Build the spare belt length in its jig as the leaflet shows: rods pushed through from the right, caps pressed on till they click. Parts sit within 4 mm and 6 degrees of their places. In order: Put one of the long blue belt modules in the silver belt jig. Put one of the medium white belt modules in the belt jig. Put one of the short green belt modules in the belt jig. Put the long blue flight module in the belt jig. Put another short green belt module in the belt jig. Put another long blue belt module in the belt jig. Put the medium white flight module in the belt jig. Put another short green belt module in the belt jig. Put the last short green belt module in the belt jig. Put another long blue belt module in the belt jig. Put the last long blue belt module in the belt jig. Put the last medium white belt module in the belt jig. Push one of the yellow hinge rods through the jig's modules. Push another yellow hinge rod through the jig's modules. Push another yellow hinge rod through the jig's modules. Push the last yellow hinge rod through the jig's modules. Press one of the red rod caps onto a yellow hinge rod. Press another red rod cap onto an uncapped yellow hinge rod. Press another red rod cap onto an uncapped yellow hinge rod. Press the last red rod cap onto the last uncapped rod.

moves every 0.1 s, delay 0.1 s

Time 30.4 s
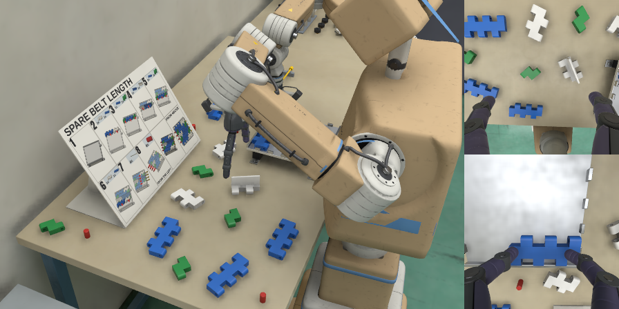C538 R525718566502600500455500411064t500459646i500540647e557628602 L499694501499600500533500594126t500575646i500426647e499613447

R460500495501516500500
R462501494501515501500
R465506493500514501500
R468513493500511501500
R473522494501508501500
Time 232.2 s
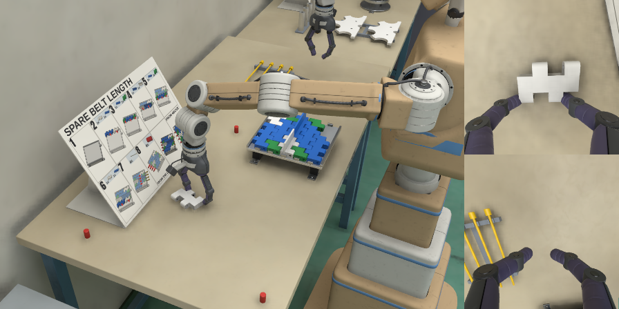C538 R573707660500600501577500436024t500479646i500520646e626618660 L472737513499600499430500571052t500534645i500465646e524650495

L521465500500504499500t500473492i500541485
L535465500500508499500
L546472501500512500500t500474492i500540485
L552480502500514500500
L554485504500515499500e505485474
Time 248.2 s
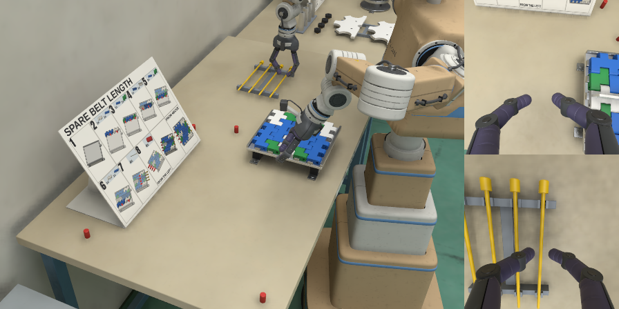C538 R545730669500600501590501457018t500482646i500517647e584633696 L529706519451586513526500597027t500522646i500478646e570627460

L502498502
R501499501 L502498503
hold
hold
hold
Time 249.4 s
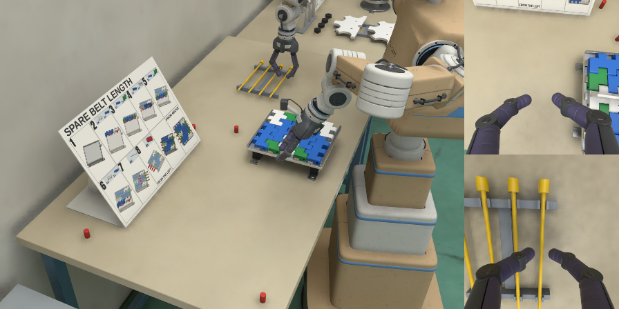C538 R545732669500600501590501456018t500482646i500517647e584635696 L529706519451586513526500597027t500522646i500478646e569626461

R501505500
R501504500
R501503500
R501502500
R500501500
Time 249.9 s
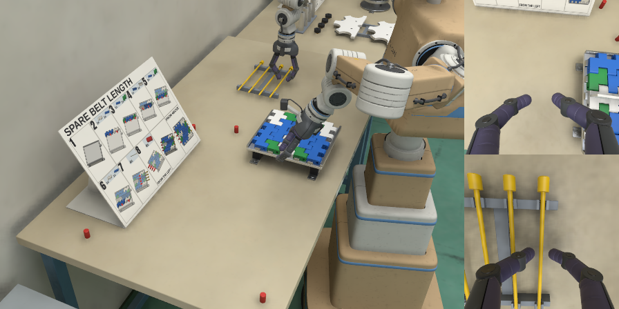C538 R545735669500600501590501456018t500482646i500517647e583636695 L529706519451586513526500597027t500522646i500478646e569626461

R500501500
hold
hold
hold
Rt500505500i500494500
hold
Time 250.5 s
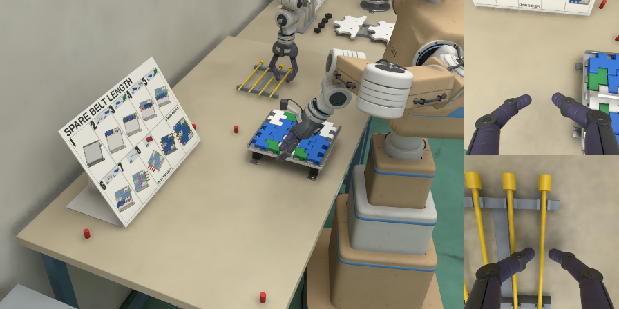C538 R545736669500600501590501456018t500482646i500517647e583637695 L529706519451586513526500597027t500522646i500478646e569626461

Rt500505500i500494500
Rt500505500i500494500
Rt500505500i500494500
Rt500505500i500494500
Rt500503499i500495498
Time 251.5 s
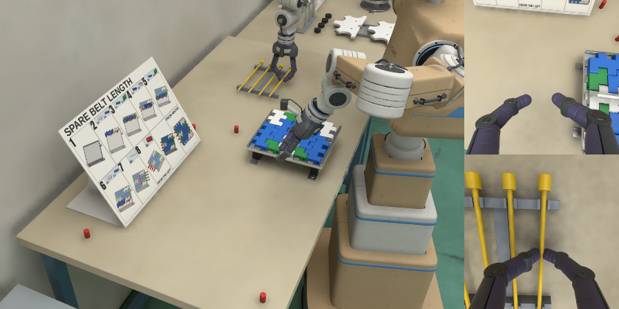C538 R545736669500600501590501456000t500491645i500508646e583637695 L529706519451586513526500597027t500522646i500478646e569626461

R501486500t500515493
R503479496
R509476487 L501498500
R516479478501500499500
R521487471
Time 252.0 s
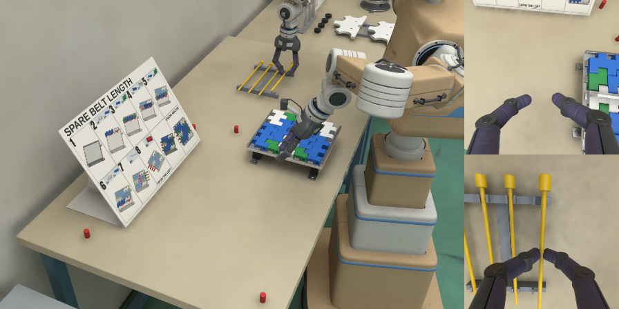C538 R547728666499600501590501456000t500492645i500508646e584633696 L529706519451586513526500597027t500522646i500478646e569626461

R523494468
R524497469e493496489
R524498470
R522498469
R516499467
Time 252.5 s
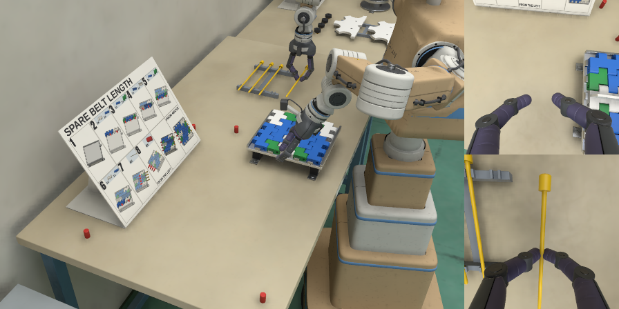C538 R558726650500600503590501456000t500492645i500508646e581630691 L529706519451586513526500597027t500522646i500478646e569627461

R507501465
R500501467
R496501475
R495500485
R497500492
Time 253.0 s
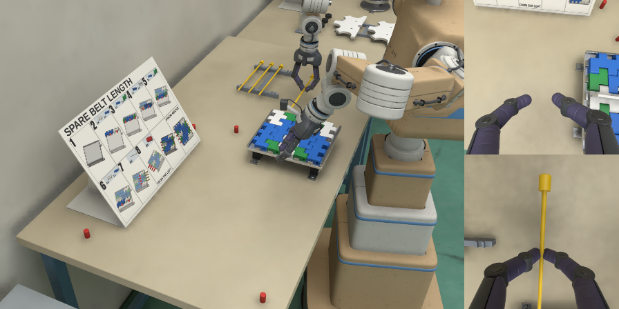C538 R559726635501600503590501456000t500492645i500508646e574631679 L529706519451586513526500597027t500522646i500478646e569626461

R498500496
R500500498
hold
hold
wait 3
R501499502
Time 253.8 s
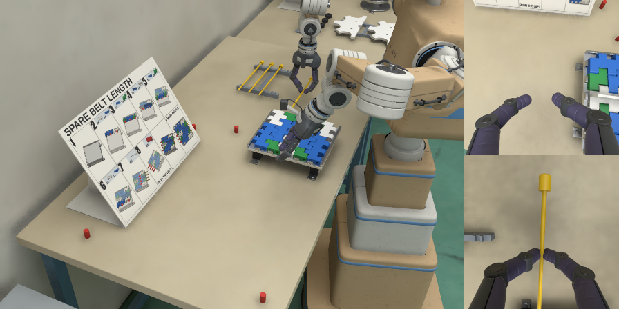C538 R558727633500600502590501456000t500492645i500508646e572631677 L529706519451586513526500597027t500522646i500478646e569626461

hold
hold
hold
R500497498501500500500
R499496496502501499500
R498497494
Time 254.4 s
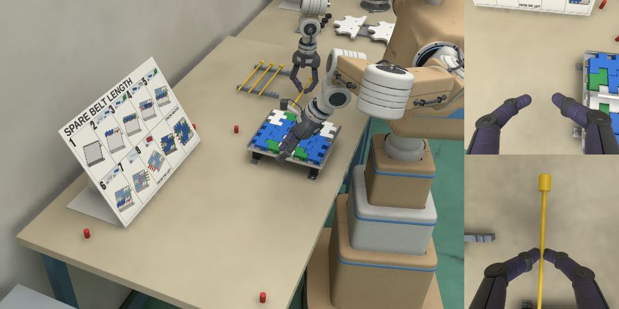C538 R558727633501600503590501456000t500492645i500508646e572631676 L529706519451586513526500597027t500522646i500478646e569626461

R498498493501500500500
R498499493
R498500495
R500500497
R501499499
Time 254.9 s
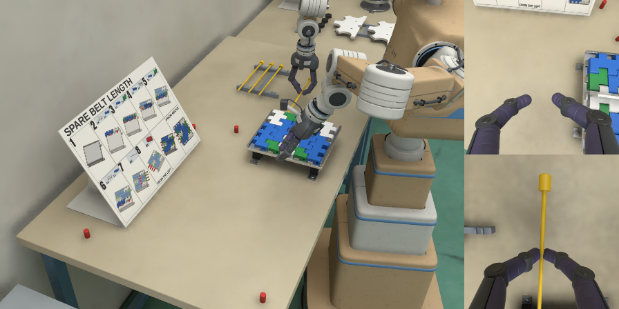C538 R557726629501600505590501456000t500492645i500507646e571631672 L529706519451586513526500597027t500522646i500478646e569626461

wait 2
R501499500
R500499499
R499499498
R499499498
R499499498
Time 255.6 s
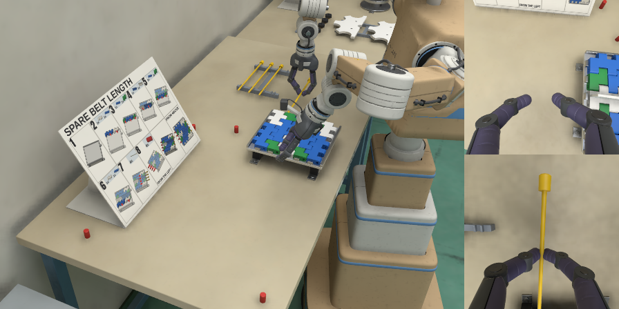C538 R556726628501600504590501456000t500492645i500507646e570631671 L529706519451586513526500597027t500522646i500478646e569626461

R499499497
R500499496
R500499496
R499499495
R499499495
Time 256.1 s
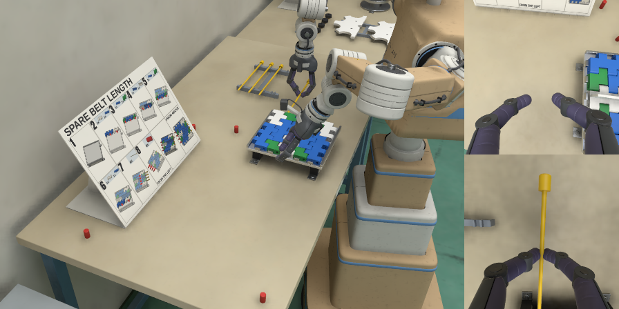C538 R555727626501600505590501456000t500492645i500507646e569631669 L529706519451586513526500597027t500522646i500478646e569626461

R499499495
R499499495e498498494
R499499495e498498494
R499499495e499499495
R499499496
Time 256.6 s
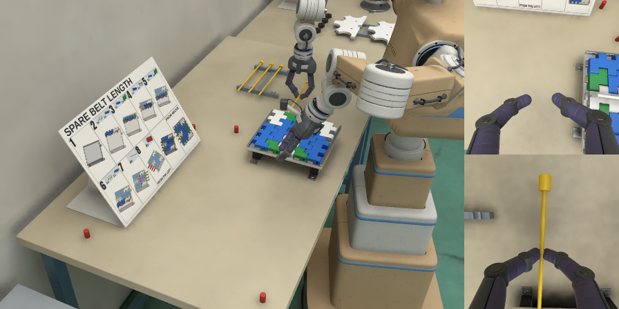C538 R554727623501600504590501456000t500492645i500507646e569631665 L529706519451586513526500597027t500522646i500478646e569626461

R499498496
R499498497
hold
hold
hold
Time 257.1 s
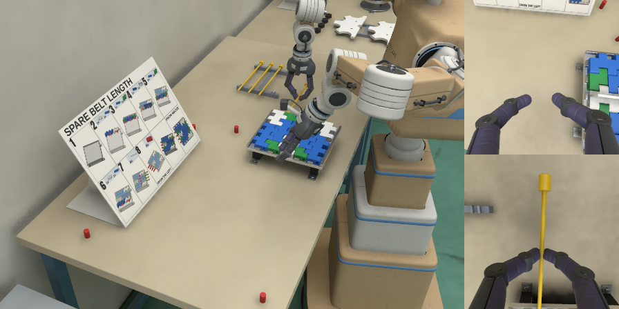C538 R553727621501600505590501456000t500492645i500507646e568631663 L529706519451586513526500597027t500522646i500478646e569626461

R501499500
R499499497
R498499495
R498499495
R499499496
R499499496
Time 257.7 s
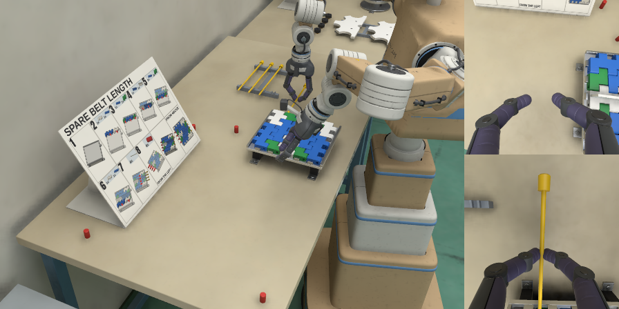C538 R552727619501600505590501456000t500492645i500507646e568631661 L529706519451586513526500597027t500522646i500478646e569626461

R499499495
R499499495
R499499495
R499499495
R499499495
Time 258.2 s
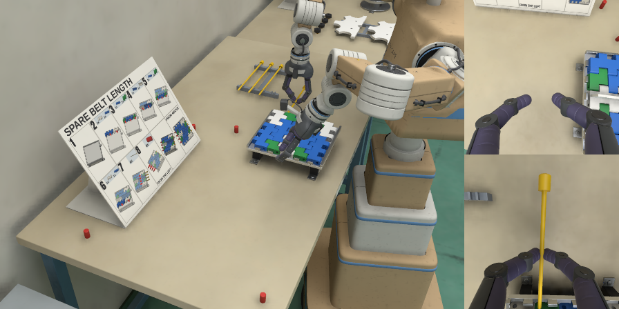C538 R550727616501600505590501456000t500492645i500507646e567632658 L529706519451586513526500597027t500522646i500478646e569626461

R499499495
R499499496
R499498496
R499498496
R499498496
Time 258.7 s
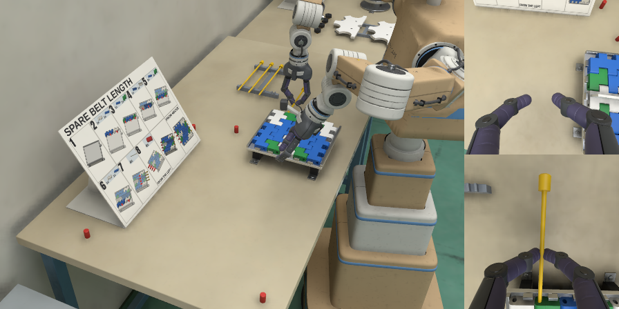C538 R549727613501600505590501456000t500492645i500507646e567632656 L529706519451586513526500597027t500522646i500478646e569626461

R499499496
R499499495
R498499495
R498499495
R499499496
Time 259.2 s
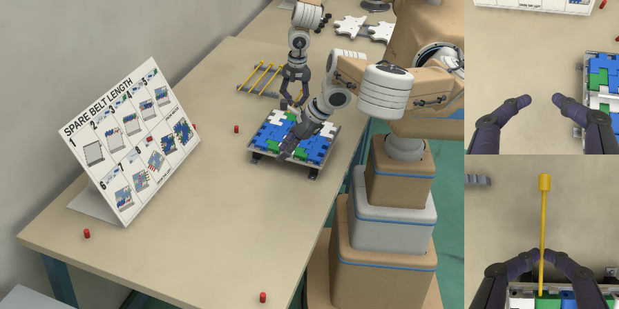C538 R548727611501600505590501456000t500492645i500507646e566633653 L529706519451586513526500597027t500522646i500478646e569626461

R499498496
R500498495
R500498494
R499499494
R499499495
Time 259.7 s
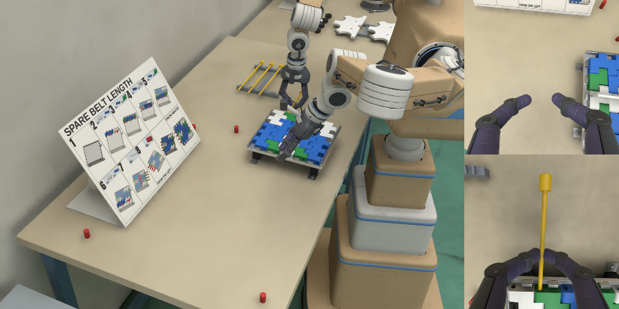C538 R547727608501600505590501456000t500492645i500507646e566633650 L529706519451586513526500597027t500522646i500478646e569626461

R499499495
R499498495
R499498495
R498498495
R498499495
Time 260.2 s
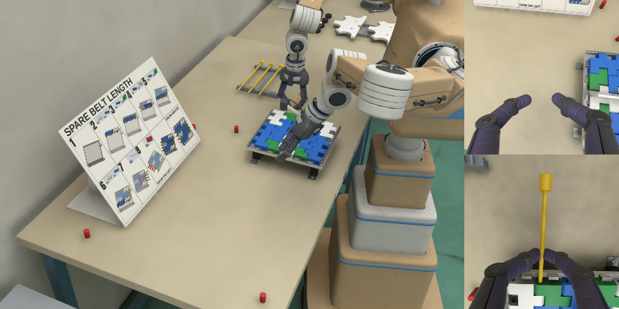C538 R546727605501600505590501456000t500492645i500507646e566633646 L529706519451586513526500597027t500522646i500478646e569626461

R499499496
R499498496
R498498496
R499498497
hold
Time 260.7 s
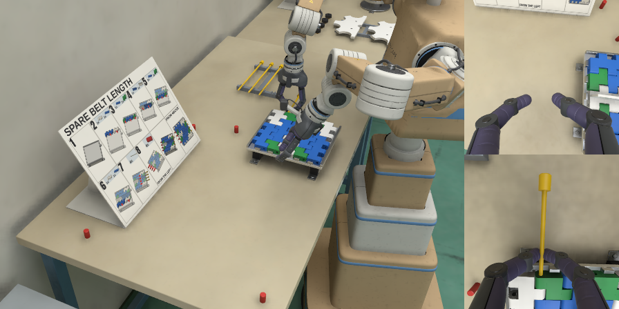C538 R544726602501600505590501456000t500492645i500507646e566634643 L529706519451586513526500597027t500522646i500478646e569626461

hold
R501499501t500513493i500480490
Rt500506497i500491496
Rt500499500i500501500
Rt500497500i500502500
Rt500496500i500504500
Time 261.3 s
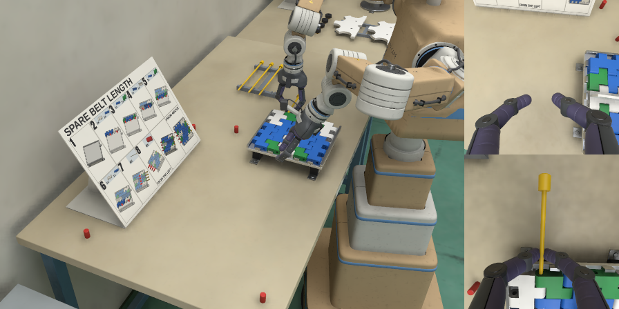C538 R544727602501600504590501456001t500491645i500508646e566634643 L529706519451586513526500597027t500522646i500478646e569626461

Rt500488500i500512500
Rt500488500i500512500
Rt500493500i500509500
hold
Ri500501500
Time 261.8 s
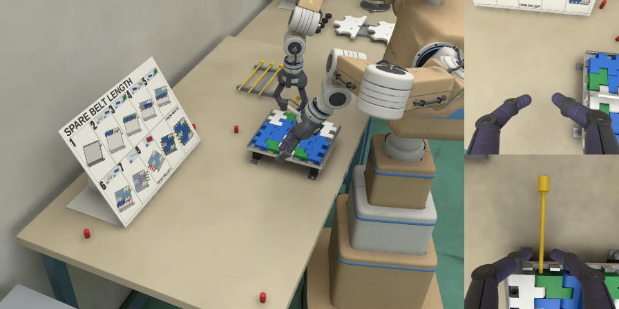C538 R544726602501600504590501456026t500478646i500520647e566634643 L529706519451586513526500597027t500522646i500478646e569626461

hold
R503499504
R505499508
R509500518
R514500528
R519499538e503494539
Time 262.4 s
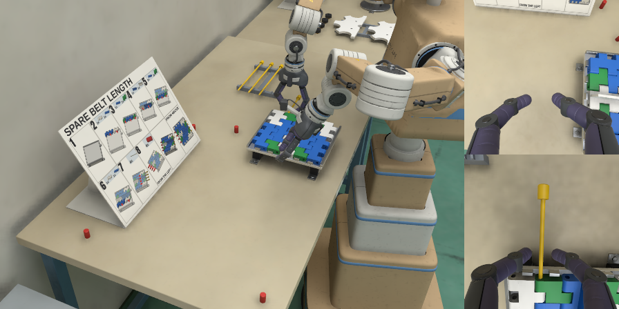C538 R545727605501600504590501456027t500478646i500521647e566633647 L529706519451586513526500597027t500522646i500478646e569626461

R522497544e506492544
R521496542
R516498534
R510499523
R506500513
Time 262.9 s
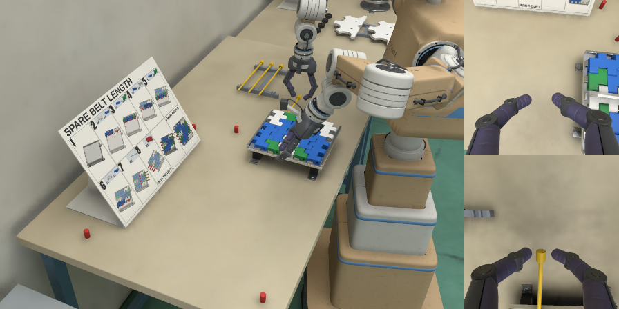C538 R554726624500600504590501456027t500478646i500521647e569631667 L529706519451586513526500597027t500522646i500478646e569626461

R503500506
hold
hold
Rt500501500i500498500
Rt500504500i500495500
R502499500
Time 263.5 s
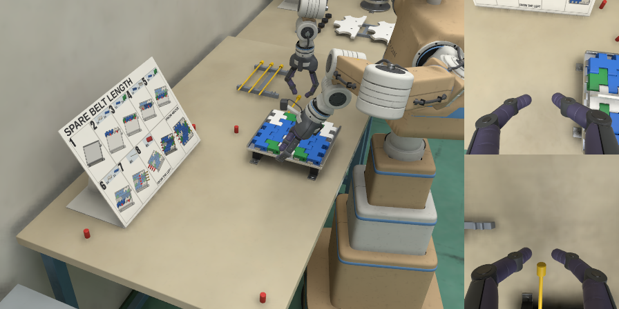C538 R556727628501600504590501456026t500478646i500521647e570631670 L529706519451586513526500597027t500522646i500478646e569626461

R502500498t500504500i500495500
R500500496t500504500i500495500
R499500496t500504500i500495500
R499500496t500504500i500495500
R499499496t500504500i500495500
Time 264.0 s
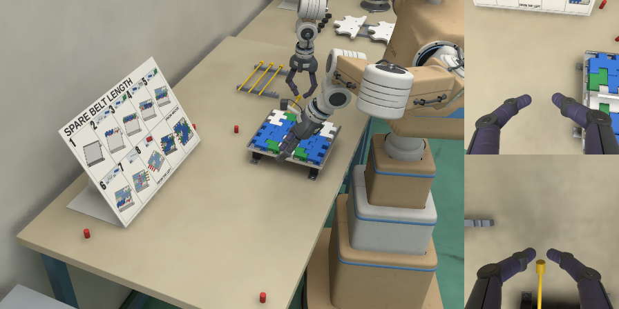C538 R555727626501600505590501456012t500485646i500514647e569631668 L529706519451586513526500597027t500522646i500478646e569626461

R499499495t500504500i500495500
R499499495t500504501i500495500
R499499495t500504501i500495500
R499498496t500505500i500496500
R499498496t500503498i500496498
